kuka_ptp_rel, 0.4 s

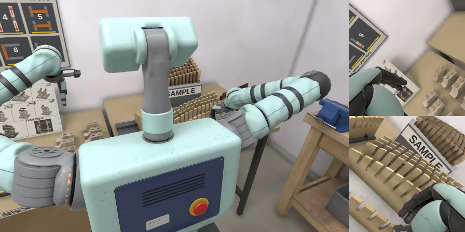R joints 63 114 -80 125 68 -34 64, 420 -432 86, 3 2 -100, 100 -4 2, 13, tips 13 26 104, 18 52 105, 3 52 105. L joints 81 65 -43 109 104 -113 94, 536 202 263, 0 0 -100, -100 0 0, 81, tips 13 10 103, 18 -89 104, 3 -89 105. Torso joints 233. Base. Camera -317 132 658, 77 -36 -52, -40 -92 4

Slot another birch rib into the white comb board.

R: PTP_REL {A1 3.17, A2 -1.81, A3 4.09, A4 -1.95, A5 16.68, A6 -2.25, A7 -19.35}
